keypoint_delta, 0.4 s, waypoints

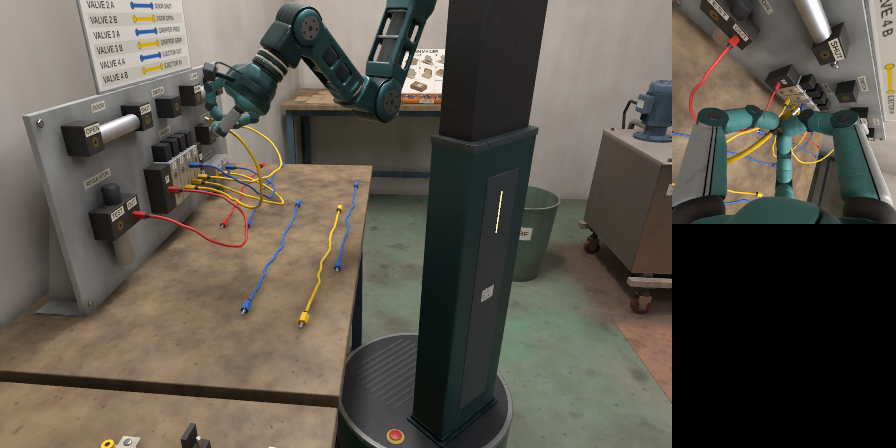R -234 190 887, -71 61 34, 7 -43 90, 8, tips 0 -15 136, 5 3 131, -14 8 136. Base. Camera 1290, -1 42 91, 100 2 0

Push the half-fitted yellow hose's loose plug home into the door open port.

R444492435497501483489506467t500508494i503500502m507489492 B500500500
